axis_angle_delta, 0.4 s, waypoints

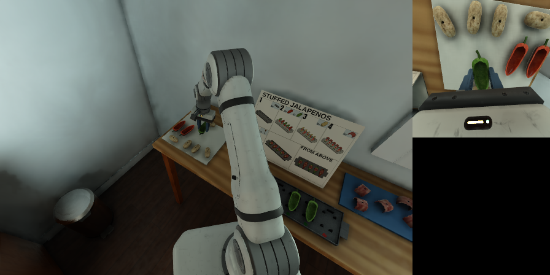R 663 46 889, 0 0 -100, 53 85 1, 34. Base. Head -9 48. Camera 2 138 1568, 65 -11 -75, -16 -99 0

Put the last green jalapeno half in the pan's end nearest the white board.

position: -6.6 -4.2 2.3; rotation: -0.01 0.01 -1.00 39.0; gripper: 3.0
base: 0.0 0.0 0.0
